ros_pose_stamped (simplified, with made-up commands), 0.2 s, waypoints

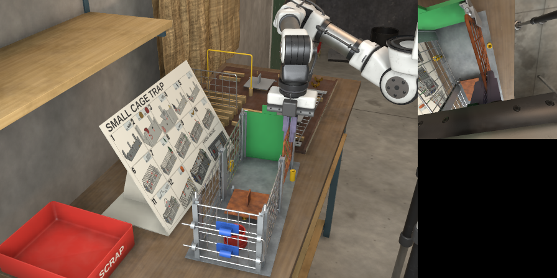R 480 274 159, 1 0 -100, -99 -11 0, 3. Base. Camera 258 1240 732, 36 -78 -51, -91 -40 -2
pose: {position: {x: 0.4803, y: 0.2739, z: 0.1592}, orientation: {x: -0.744, y: 0.669, z: -0.002, w: 0.001}}
gripper: {position: 0.0028}
base: {forward: 0.0000, left: 0.0000, turn_left: 0.000}

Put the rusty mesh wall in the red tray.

pose: {position: {x: 0.4803, y: 0.2739, z: 0.1662}, orientation: {x: -0.744, y: 0.668, z: -0.002, w: 0.001}}
gripper: {position: 0.0005}
base: {forward: 0.0003, left: -0.0007, turn_left: 0.000}
